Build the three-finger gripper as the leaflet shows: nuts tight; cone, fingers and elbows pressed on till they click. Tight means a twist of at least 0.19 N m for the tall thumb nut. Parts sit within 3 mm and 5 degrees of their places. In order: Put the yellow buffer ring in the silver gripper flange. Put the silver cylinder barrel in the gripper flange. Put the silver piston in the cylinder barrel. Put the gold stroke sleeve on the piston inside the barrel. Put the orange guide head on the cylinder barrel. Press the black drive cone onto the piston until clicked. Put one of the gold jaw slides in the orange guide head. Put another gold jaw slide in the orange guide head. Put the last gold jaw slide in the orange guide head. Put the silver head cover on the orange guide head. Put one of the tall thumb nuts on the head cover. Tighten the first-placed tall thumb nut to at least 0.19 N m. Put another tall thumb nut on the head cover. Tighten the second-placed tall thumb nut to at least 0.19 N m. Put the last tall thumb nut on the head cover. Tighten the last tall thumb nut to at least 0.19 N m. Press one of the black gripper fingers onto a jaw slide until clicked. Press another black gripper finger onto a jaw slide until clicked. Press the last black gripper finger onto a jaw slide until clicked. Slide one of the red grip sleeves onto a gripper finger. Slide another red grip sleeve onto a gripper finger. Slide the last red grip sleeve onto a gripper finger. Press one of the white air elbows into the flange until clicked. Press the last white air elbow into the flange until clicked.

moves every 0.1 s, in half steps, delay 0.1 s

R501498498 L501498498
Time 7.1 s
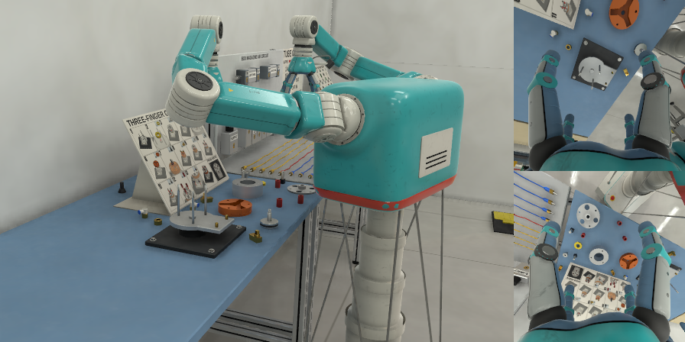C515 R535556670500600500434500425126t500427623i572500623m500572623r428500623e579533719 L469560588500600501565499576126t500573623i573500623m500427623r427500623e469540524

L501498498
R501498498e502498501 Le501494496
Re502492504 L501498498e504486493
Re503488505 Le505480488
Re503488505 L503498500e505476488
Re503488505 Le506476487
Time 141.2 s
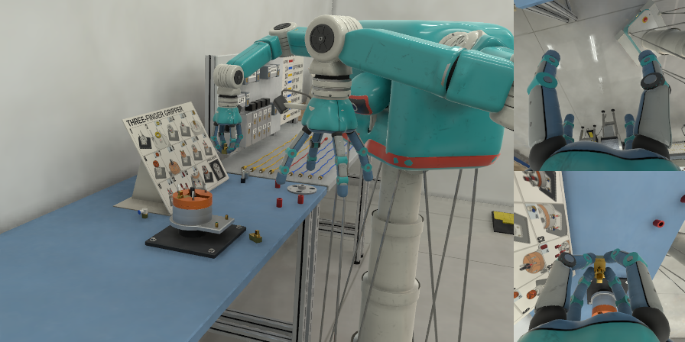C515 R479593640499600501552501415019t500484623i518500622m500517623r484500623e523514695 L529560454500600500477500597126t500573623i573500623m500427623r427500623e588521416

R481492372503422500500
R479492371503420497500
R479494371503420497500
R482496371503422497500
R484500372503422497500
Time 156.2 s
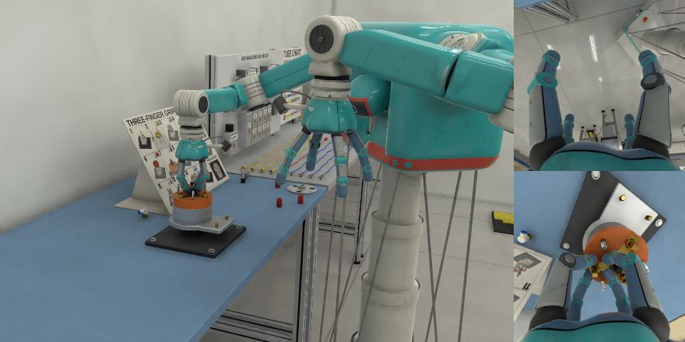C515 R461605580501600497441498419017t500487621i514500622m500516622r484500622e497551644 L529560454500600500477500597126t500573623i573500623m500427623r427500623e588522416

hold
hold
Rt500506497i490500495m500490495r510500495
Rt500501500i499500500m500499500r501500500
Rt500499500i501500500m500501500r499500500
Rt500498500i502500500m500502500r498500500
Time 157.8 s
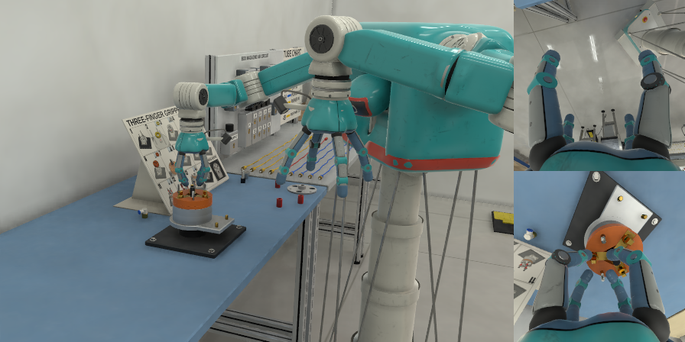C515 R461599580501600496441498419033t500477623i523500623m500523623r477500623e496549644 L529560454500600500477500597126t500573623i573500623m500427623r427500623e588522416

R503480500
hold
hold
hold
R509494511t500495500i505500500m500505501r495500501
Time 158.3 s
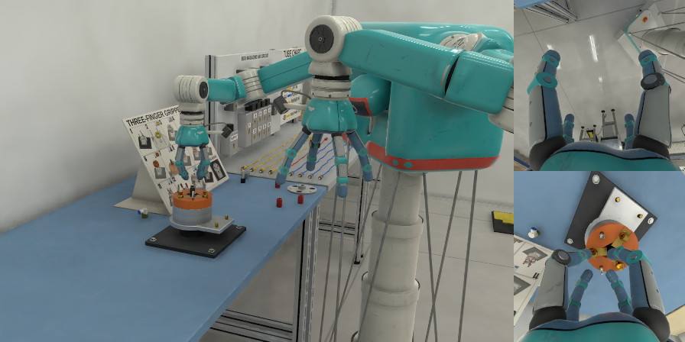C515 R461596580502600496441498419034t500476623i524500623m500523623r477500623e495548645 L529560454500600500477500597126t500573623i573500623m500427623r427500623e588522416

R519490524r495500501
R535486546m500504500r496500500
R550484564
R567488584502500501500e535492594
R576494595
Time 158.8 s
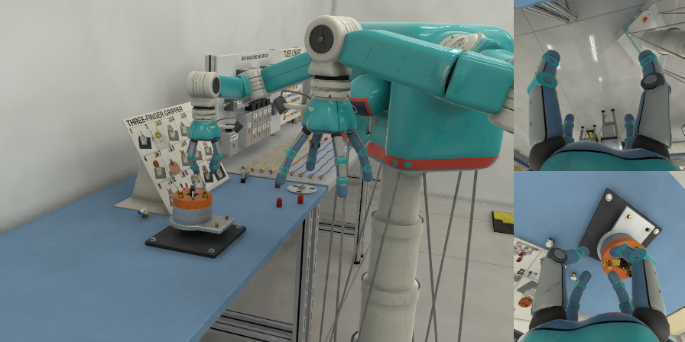C515 R471593594501600497441498419044t500471623i528500623m500528623r472500623e501547661 L529560454500600500477500597126t500573623i573500623m500427623r427500623e588521416

R578502599
R578506599
R578510599503500500500
R579514598
R578518596
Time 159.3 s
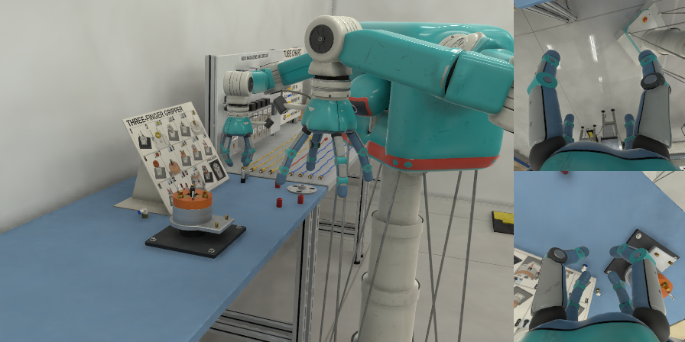C515 R492596620500600498441499419044t500471623i529500623m500528623r472500623e520541688 L529560454500600500477500597126t500573623i573500623m500427623r427500623e588521416

R578520596
R578524596
R578526596502500501500
R576528595
R573532592
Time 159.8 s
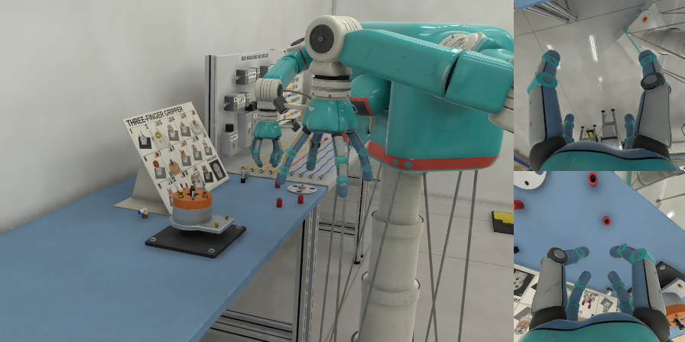C515 R511603644500600499441499419044t500471623i529500623m500528623r472500623e539525703 L529560454500600500477500597126t500573623i573500623m500427623r427500623e588521416

R573536592
R573540592
R572544591
R569546589502502501500
R562546578
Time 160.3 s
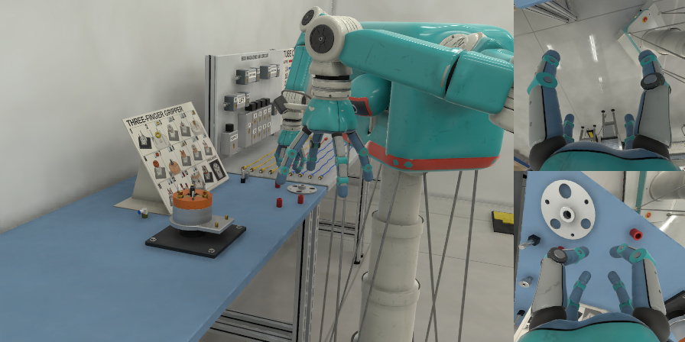C515 R532616671499600500441499419044t500471623i529500623m500528623r472500623e550500705 L529560454500600500477500597126t500573623i573500623m500427623r427500623e588521416

R553544564
R536532544
R522520527
R511508512
hold
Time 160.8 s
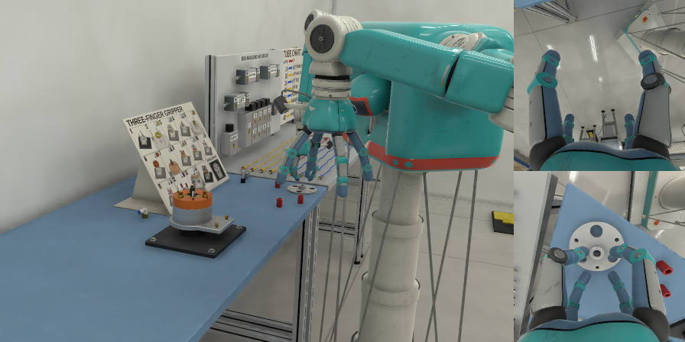C515 R541624682499600500441499419044t500471623i529500623m500528623r472500623e552503706 L529560454500600500477500597126t500573623i573500623m500427623r427500623e588521416

hold
hold
hold
hold
R498496499
hold
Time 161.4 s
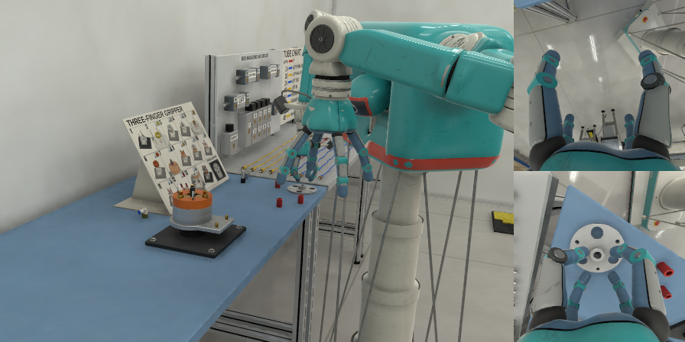C515 R541624682499600500441500419044t500471623i529500623m500528623r472500623e553503706 L529560454500600500477500597126t500573623i573500623m500427623r427500623e588521416

hold
hold
R500508503
R500518503501500498500
R502526501
R502530501
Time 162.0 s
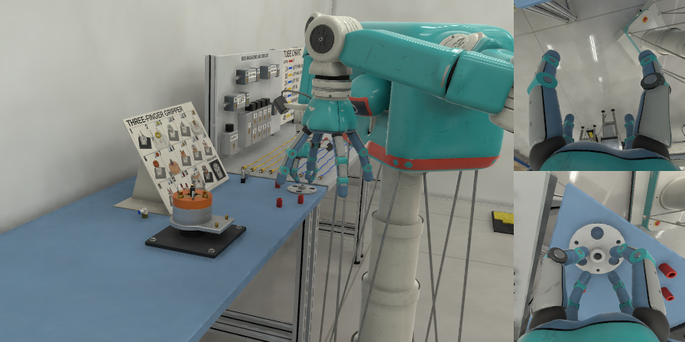C515 R541627682500600501441500419044t500471623i529500623m500528623r472500623e554508707 L529560454500600500477500597126t500573623i573500623m500427623r427500623e588521416

R500524503502500501500
R500514500
R500504500
hold
hold
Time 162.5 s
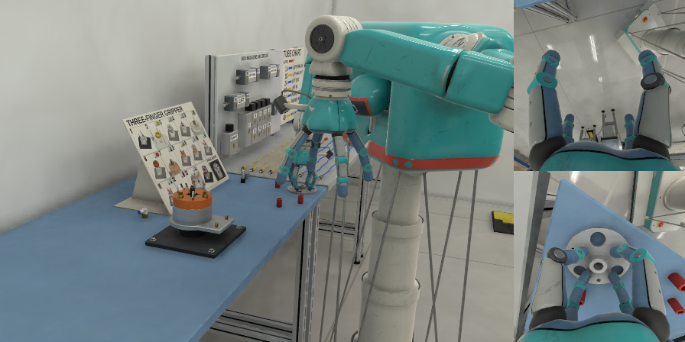C515 R541632682500600501441501419044t500471623i529500623m500528623r472500623e555512708 L529560454500600500477500597126t500573623i573500623m500427623r427500623e588521416

Rt500506500i495500500m500495500r505500500
hold
Rt500506500i494500500r505500500
Rt500506500i494500500m500495500r505500500
Rt500506500i494500500m500495500r505500500
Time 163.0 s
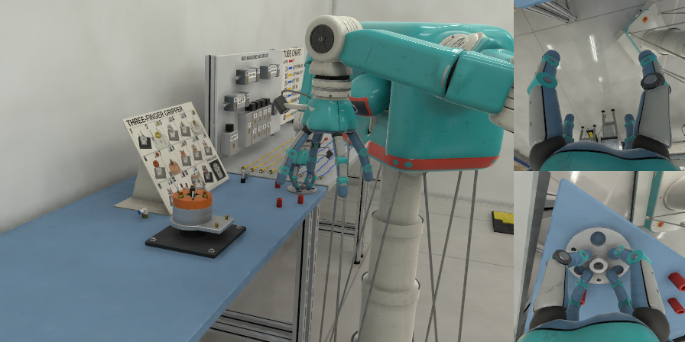C515 R541632682499600501441501419033t500478623i523500623m500524623r477500623e555512708 L529560454500600500477500597126t500573623i573500623m500427623r427500623e588521416

Rt500506500i494500500m500495500r505500500
Rt500501500i494500500m500495500r505500500
Ri494500500m500495500r505500500
R500494500i499500500m500495500r506500500
R500490500t500507497i492500496m500493497r508500496
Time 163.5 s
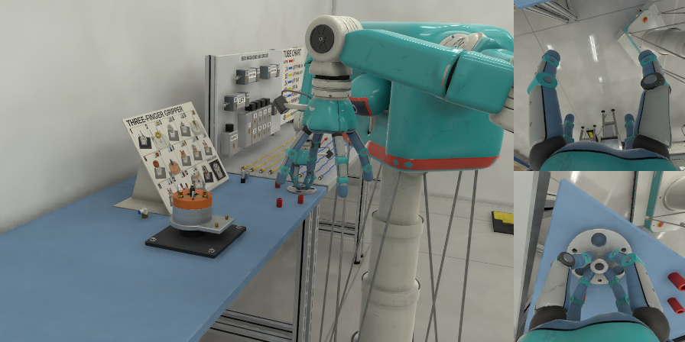C515 R541631682499600501441501419023t500482624i517500624m500518624r482500624e555512708 L529560454500600500477500597126t500573623i573500623m500427623r427500623e588521416

R502482501t500516492i480500488m500481489r520500488
R502472501t500522487i470500479m500472480r529500479
R500468500t500522486i469500478m500471479r530500478
R501468498t500522487m500472481r529500480
R502476501i470500479
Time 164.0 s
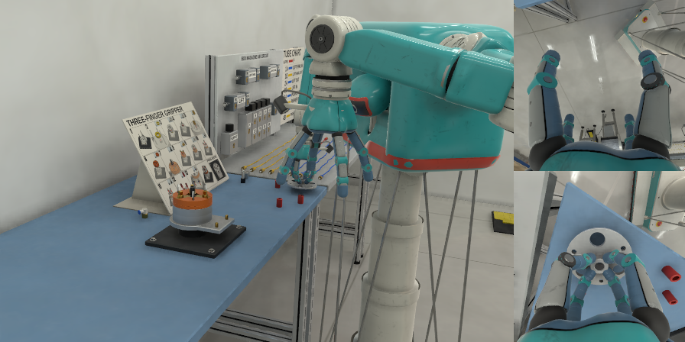C515 R541626682499600501441501419018t500484622i516500623m500515622r485500622e554507707 L529560454500600500477500597126t500573623i573500623m500427623r427500623e588521416

hold
Rt500521487
hold
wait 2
R491488492500496500500
R480478483500490500500
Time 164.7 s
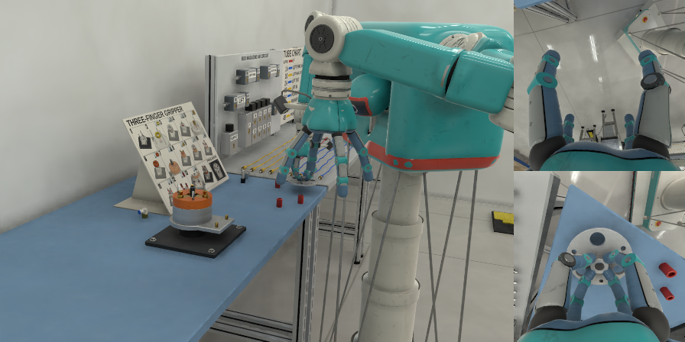C515 R541624682499600501441501419018t500484623i516500623m500515622r485500623e553503706 L529560454500600500477500597126t500573623i573500623m500427623r427500623e588521416

R461462466500484500500
R444450449500476500500
R426444433500468500500
R415444424501464498500
R412448419501462498500
